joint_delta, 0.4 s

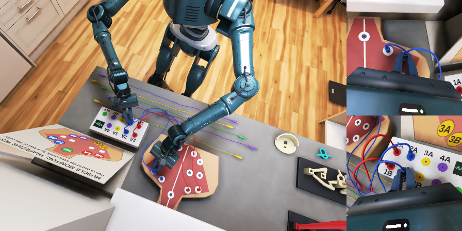R joints 70 14 -89 73 61 -42 18, 589 65 854, 42 48 -77, 75 -66 0, 11. L joints 74 39 -92 64 59 -38 39, 692 300 848, 64 -2 -77, -3 -100 0, 11. Torso joints 394. Base. Camera 747 370 1632, -36 -18 -92, -58 81 6

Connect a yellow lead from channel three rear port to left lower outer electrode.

R500500500499501500499515 L501500500500501499499515 B500500500
